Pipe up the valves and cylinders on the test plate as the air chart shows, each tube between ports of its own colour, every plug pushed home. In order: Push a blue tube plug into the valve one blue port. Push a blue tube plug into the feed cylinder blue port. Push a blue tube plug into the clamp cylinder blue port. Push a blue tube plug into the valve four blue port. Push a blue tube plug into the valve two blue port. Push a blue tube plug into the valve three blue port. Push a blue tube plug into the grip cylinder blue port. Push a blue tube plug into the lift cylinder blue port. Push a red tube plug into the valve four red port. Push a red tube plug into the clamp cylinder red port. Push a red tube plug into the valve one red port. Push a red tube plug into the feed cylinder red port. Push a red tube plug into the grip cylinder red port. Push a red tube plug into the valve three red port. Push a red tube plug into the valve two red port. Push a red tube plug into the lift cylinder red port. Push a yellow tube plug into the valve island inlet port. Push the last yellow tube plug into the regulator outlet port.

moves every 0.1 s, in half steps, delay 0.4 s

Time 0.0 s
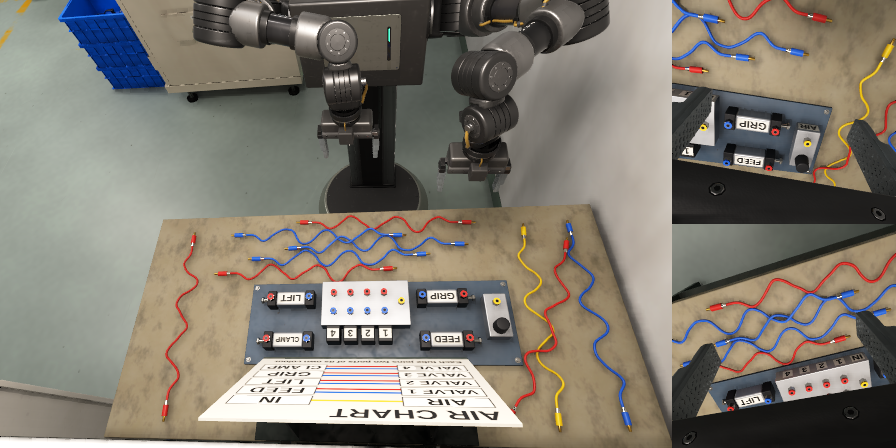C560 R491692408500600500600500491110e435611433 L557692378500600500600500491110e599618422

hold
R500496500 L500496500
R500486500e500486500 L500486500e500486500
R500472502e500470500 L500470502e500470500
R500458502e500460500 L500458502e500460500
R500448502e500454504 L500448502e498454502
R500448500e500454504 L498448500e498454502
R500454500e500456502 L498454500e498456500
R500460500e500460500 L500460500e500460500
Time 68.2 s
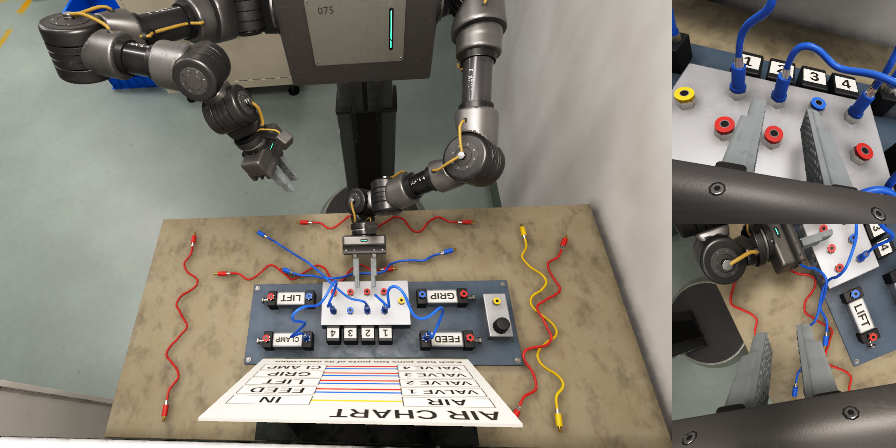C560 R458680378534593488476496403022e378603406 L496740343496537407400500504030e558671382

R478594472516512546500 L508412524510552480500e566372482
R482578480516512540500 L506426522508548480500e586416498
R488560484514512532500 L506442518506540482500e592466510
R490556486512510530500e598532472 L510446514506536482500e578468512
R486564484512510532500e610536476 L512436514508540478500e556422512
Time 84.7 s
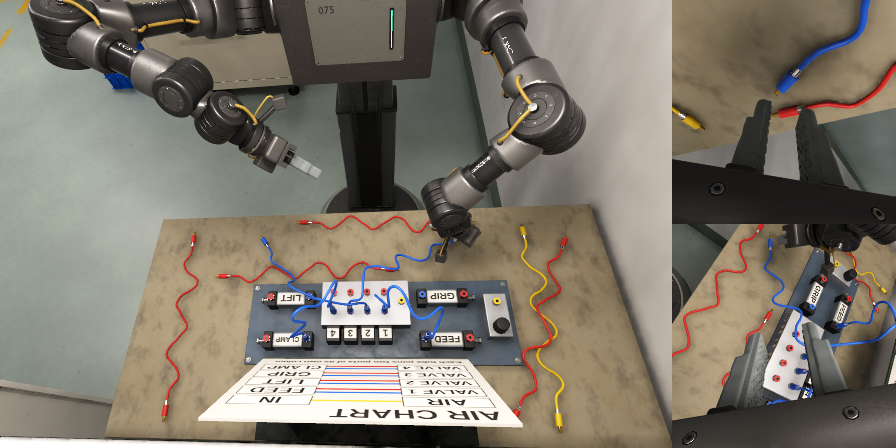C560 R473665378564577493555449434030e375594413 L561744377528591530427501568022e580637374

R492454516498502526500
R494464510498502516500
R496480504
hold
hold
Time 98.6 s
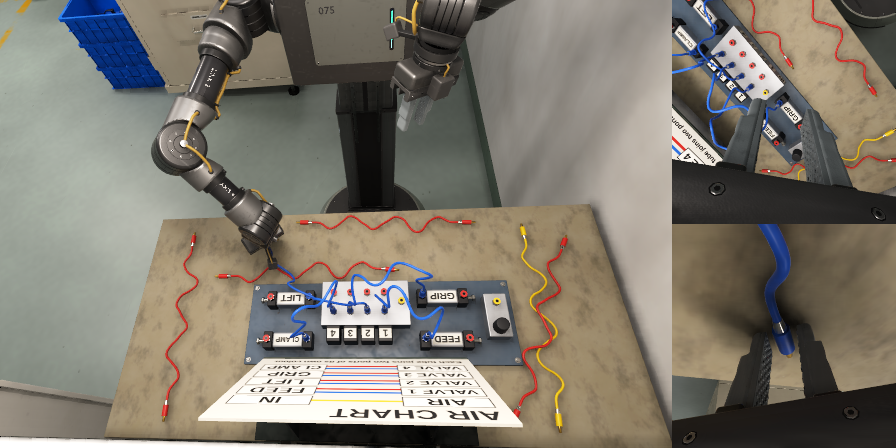C560 R420761389477591534417500444022e403652388 L522641383478597491581523553030e598565409

R500498500
R502486500
R502470500
R502454500
R500446500
R500448500
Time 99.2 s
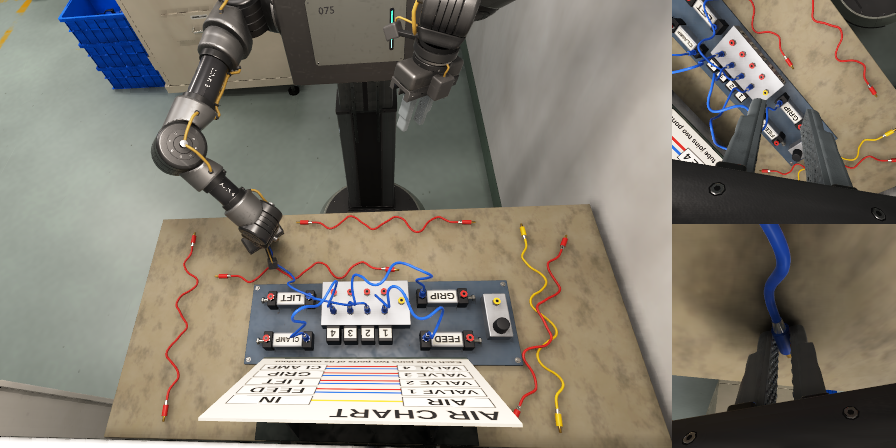C560 R420761389477591534417500444012e403652388 L522641383478597491581523553030e598565409

R498460500
R498476500
hold
hold
hold
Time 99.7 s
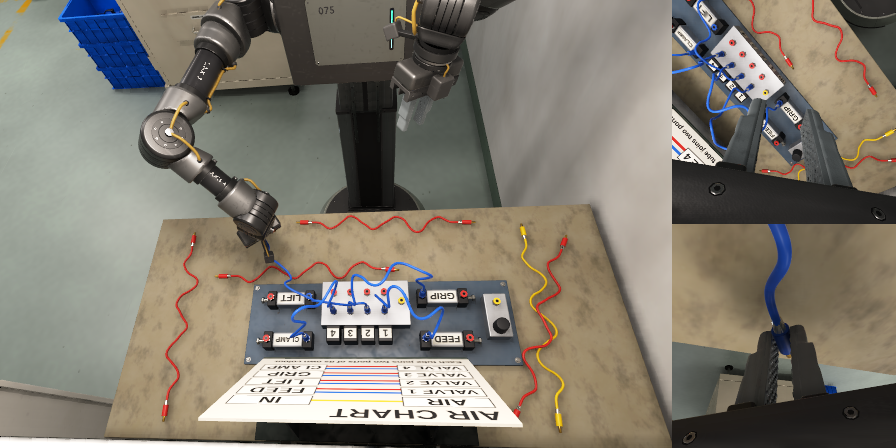C560 R420750389477591534417500444012e400643388 L522641383478597491581523553030e598565409

R502496500
R504478500498500498500
R506458496496500492500
R510454488490496476500
R514462480482494460500
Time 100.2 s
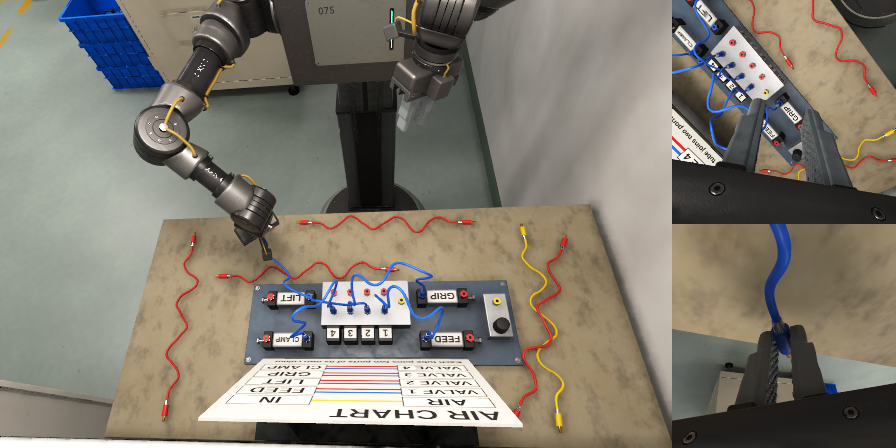C560 R420747389477591535417500444012e399641388 L522642383478597491581523553030e598565409

R522470472474494450500
R528478466466496446500e396488574
R534486462462496448500
R538492460458498450500
R542496458454502454500
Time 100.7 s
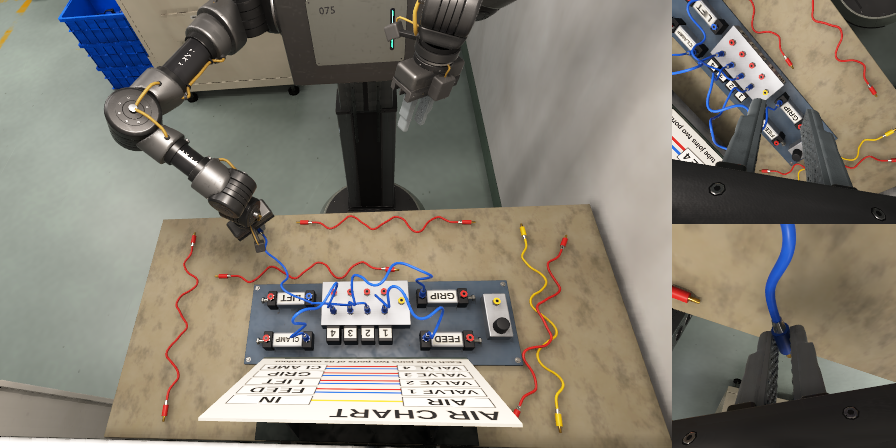C560 R423738386496597525420512441012e388634393 L523642383478597491581524553030e598565409

R542498458452504458500
R542500458448508462500
R542504458446514464500
R542504458446520468500
R542502456446524472500
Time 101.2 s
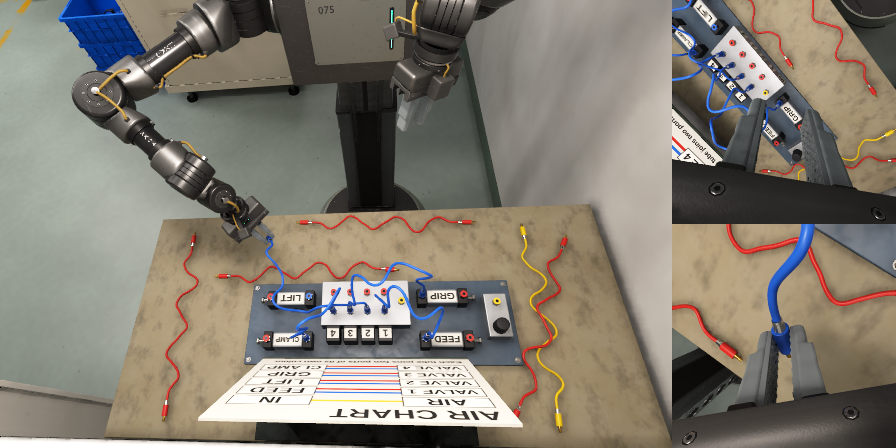C560 R433735376538592490429522433012e365637413 L522642383478597491581523553030e598565409

R540498454448532478500
R540494454454540482500e532600508
R540490454462550488500e554606492
R540488452468556496500e578616480
R532494448480554502500
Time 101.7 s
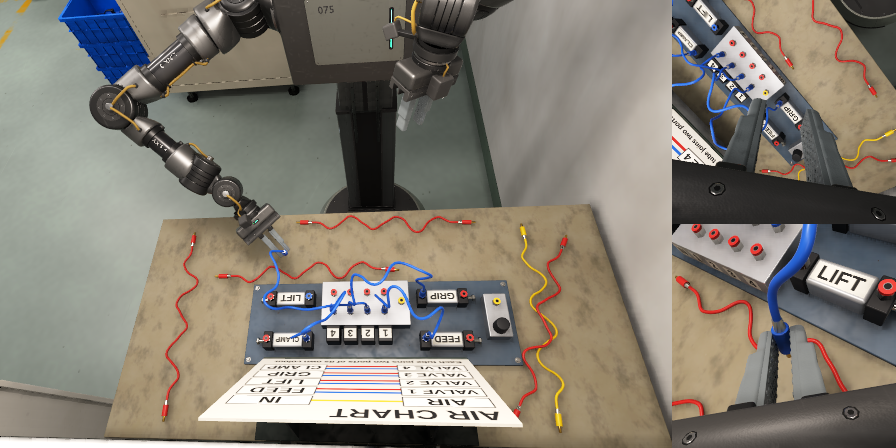C560 R444735364555562445424511436012e358655427 L522641383478597491581523553030e598565409

R522506446490548506500
R516520442496530504500
R512532442500512502500
R508534454
R506528472
